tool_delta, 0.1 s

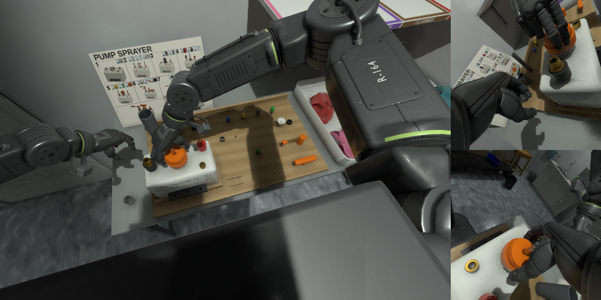R -145 467 244, 8 100 5, -83 10 -55, 68, tips 13 -1 104, 20 80 106, 5 80 105, -9 34 56, -18 34 49. L -301 491 257, 0 100 0, -57 0 -82, 21, tips 12 -23 105, 20 -56 105, 5 -56 105, -8 -34 55, -18 -33 50. Base. Head -15 61. Camera 682, 0 88 48, 100 0 0

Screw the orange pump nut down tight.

R501501499499494433499t500499500i500500500m500500499r500500500l500500499 L500501500500500500501t500500500i500500500m500500500r500500500l500500500 B500500500
